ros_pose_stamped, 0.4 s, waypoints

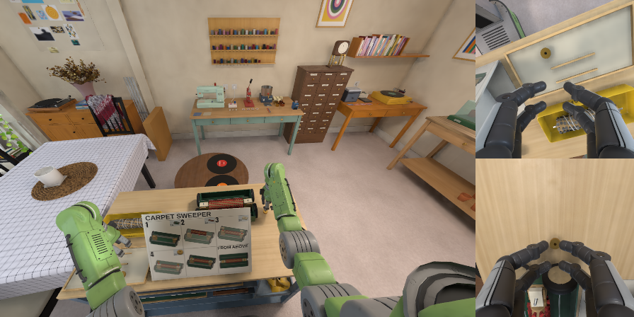R 590 -214 954, 0 0 -100, -100 -1 0, 15, tips 19 -16 145, 18 15 145, -18 13 145, -18 -14 145. L 420 456 997, 1 0 -100, 37 93 1, 26, tips 19 21 147, 18 -21 147, -18 -21 147, -18 21 146. Base. Camera 118 -7 1703, 76 -7 -65, -9 -100 0
right_pose: {position: {x: 0.5899, y: -0.2141, z: 0.9536}, orientation: {x: 0.712, y: -0.702, z: -0.002, w: 0.001}}
right_gripper: {position: 0.0151}
right_thumb: {thumb_x: 0.0185, thumb_y: -0.0165, thumb_z: 0.1451}
right_index: {index_x: 0.0184, index_y: 0.0146, index_z: 0.1446}
right_middle: {middle_x: -0.0184, middle_y: 0.0134, middle_z: 0.1446}
right_ring: {ring_x: -0.0184, ring_y: -0.0138, ring_z: 0.1445}
left_pose: {position: {x: 0.4199, y: 0.4561, z: 0.9973}, orientation: {x: 0.190, y: 0.982, z: 0.003, w: 0.007}}
left_gripper: {position: 0.0261}
left_thumb: {thumb_x: 0.0186, thumb_y: 0.0209, thumb_z: 0.1468}
left_index: {index_x: 0.0184, index_y: -0.0212, index_z: 0.1467}
left_middle: {middle_x: -0.0184, middle_y: -0.0212, middle_z: 0.1466}
left_ring: {ring_x: -0.0184, ring_y: 0.0215, ring_z: 0.1464}
base: {forward: 0.0000, left: 0.0000, turn_left: 0.000}

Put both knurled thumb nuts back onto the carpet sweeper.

right_pose: {position: {x: 0.5879, y: -0.2142, z: 0.9316}, orientation: {x: 0.712, y: -0.703, z: -0.001, w: 0.000}}
right_gripper: {position: 0.0236}
right_thumb: {thumb_x: 0.0185, thumb_y: -0.0201, thumb_z: 0.1469}
right_index: {index_x: 0.0184, index_y: 0.0196, index_z: 0.1468}
right_middle: {middle_x: -0.0184, middle_y: 0.0197, middle_z: 0.1468}
right_ring: {ring_x: -0.0184, ring_y: -0.0200, ring_z: 0.1468}
left_pose: {position: {x: 0.3512, y: 0.4583, z: 0.9622}, orientation: {x: 0.057, y: 0.998, z: 0.001, w: -0.001}}
left_gripper: {position: 0.0241}
left_thumb: {thumb_x: 0.0186, thumb_y: 0.0198, thumb_z: 0.1468}
left_index: {index_x: 0.0184, index_y: -0.0203, index_z: 0.1467}
left_middle: {middle_x: -0.0184, middle_y: -0.0200, middle_z: 0.1466}
left_ring: {ring_x: -0.0184, ring_y: 0.0201, ring_z: 0.1467}
